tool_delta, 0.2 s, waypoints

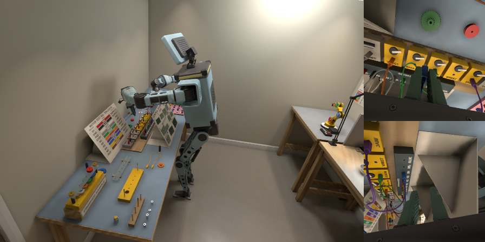R -167 817 1746, 19 72 -66, 97 -3 25, 21. L -357 852 1585, 29 96 -2, 9 0 100, 11. Base. Camera 995, 4 49 87, 100 -8 0

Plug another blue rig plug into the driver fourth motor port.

R501500501500500500500 L493498537500499499489 B500500500
